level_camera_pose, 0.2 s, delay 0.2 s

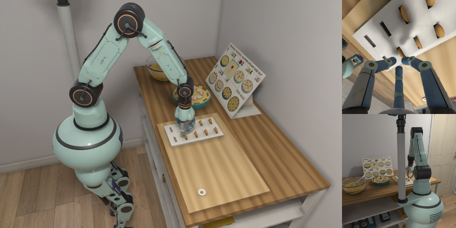R 63 838 899, 1 100 2, 69 0 -73, 14, tips 0 -15 146, 13 7 147, -13 7 146. Base. Camera 921, 0 63 77, 100 0 0
R516710475501600502569500427014t500500500i500500500m500500500 B500500500

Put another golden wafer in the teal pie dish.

R515711472501600500571500430014i499499500
